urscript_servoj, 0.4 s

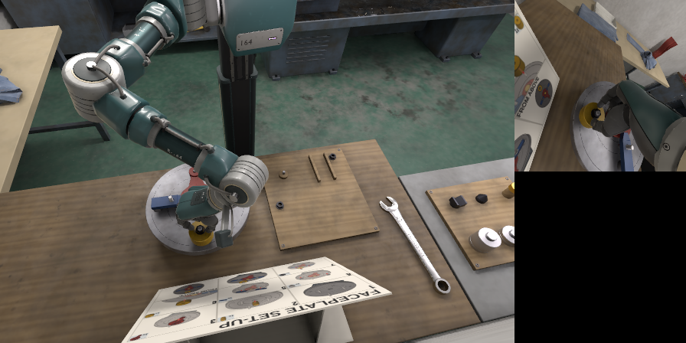R joints 91 40 -104 87 80 -112 161, 533 -258 108, 0 0 -100, -42 -91 0, 15, tips 15 26 124, 15 68 126, 7 44 70, -10 41 63, -22 40 57. Torso joints 751. Base. Camera 840 -230 734, -55 19 -82, 30 95 2
servoj([1.5842, 0.6959, -1.8131, 1.5227, 1.3897, -1.9549, 2.8171])
rq_move(216)
set_thumb([0.015, 0.026, 0.124])
set_index([0.015, 0.068, 0.126])
set_middle([0.007, 0.044, 0.070])
set_ring([-0.010, 0.041, 0.063])
set_little([-0.022, 0.040, 0.057])
set_torso([0.751])
set_base([0.000, 0.000, 0.0000])

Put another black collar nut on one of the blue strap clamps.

servoj([1.6143, 0.6931, -1.8012, 1.6005, 1.3824, -1.9795, 2.7882])
rq_move(217)
set_thumb([0.015, 0.027, 0.124])
set_index([0.015, 0.067, 0.126])
set_middle([0.007, 0.044, 0.072])
set_ring([-0.010, 0.041, 0.066])
set_little([-0.021, 0.040, 0.059])
set_base([0.000, 0.000, 0.0001])
